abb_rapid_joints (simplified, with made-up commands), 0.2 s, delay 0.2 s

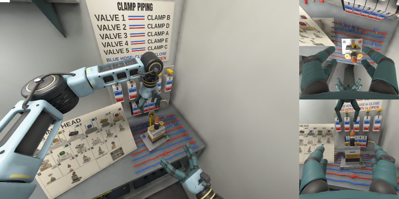R joints -38 37 -22 133 8 10 94, 358 -66 1011, 76 64 7, 64 -77 0, 112, tips 19 -66 131, 19 66 131, -19 66 131, -19 -66 131. L joints 101 23 -89 83 -88 98 12, 526 85 1125, 11 9 -99, 66 -75 0, 65, tips 19 41 131, 19 -41 131, -19 -40 131, -19 40 131. Torso joints 764. Base. Camera 138 13 1476, 77 12 -62, 16 -99 0
T_ROB_R: MoveAbsJ [-37.9,36.6,-22.2,133.2,7.9,10.3,94.0], v10, fine, tool0;
T_ROB_R: g_MoveTo 111.7;
T_ROB_R: Set_thumb [18.6,-65.9,131.1];
T_ROB_R: Set_index [18.6,65.8,131.2];
T_ROB_R: Set_middle [-18.6,65.8,131.2];
T_ROB_R: Set_ring [-18.6,-65.8,131.2];
T_ROB_L: MoveAbsJ [101.3,22.7,-88.9,82.9,-88.4,98.0,11.5], v10, fine, tool0;
T_ROB_L: g_MoveTo 65.3;
T_ROB_L: Set_thumb [18.5,40.9,130.8];
T_ROB_L: Set_index [18.6,-40.5,131.0];
T_ROB_L: Set_middle [-18.6,-40.4,131.0];
T_ROB_L: Set_ring [-18.6,40.4,130.9];
Set_torso [764.2];
Set_base [0.0,0.0,0.0];

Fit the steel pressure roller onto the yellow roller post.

T_ROB_R: MoveAbsJ [-37.9,36.6,-22.2,133.2,7.9,10.2,94.0], v10, fine, tool0;
T_ROB_R: Set_thumb [18.6,-65.8,131.2];
T_ROB_R: Set_index [18.6,65.7,131.2];
T_ROB_R: Set_middle [-18.6,65.7,131.2];
T_ROB_R: Set_ring [-18.6,-65.7,131.2];
T_ROB_L: MoveAbsJ [102.3,31.8,-85.6,100.9,-83.2,100.5,18.5], v400, fine, tool0;
T_ROB_L: g_MoveTo 73.2;
T_ROB_L: Set_thumb [18.5,45.4,130.8];
T_ROB_L: Set_index [18.6,-45.2,131.0];
T_ROB_L: Set_middle [-18.6,-45.2,131.0];
T_ROB_L: Set_ring [-18.6,44.7,130.9];
Set_base [0.0,-0.1,0.0];
